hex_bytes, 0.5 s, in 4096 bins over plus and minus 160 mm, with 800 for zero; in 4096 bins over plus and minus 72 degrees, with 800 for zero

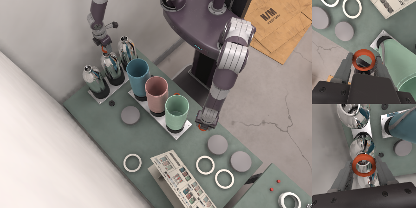R -318 1199 776, 1 100 0, 68 -1 -73, 50. L 187 1224 339, 0 100 -1, -93 0 36, 50. Base. Camera 1574, -4 94 35, 100 4 0

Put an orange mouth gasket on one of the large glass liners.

7A77C881D7FD80085393D7E48077B680080080093C800800800
